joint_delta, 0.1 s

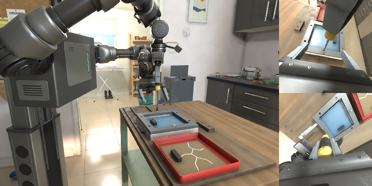R joints 126 -9 -107 87 -69 37 8, 466 58 1107, 0 0 -100, -1 -100 0, 32. L joints 93 46 -103 133 -29 -20 99, 459 73 1007, 32 -72 -62, -91 -40 0, 110. Torso joints 730. Base. Camera 474 -670 1216, -12 97 -23, 99 12 0

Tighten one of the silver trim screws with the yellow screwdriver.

R493498505495493495812468 L501500500499500502501500 T499 B500500500
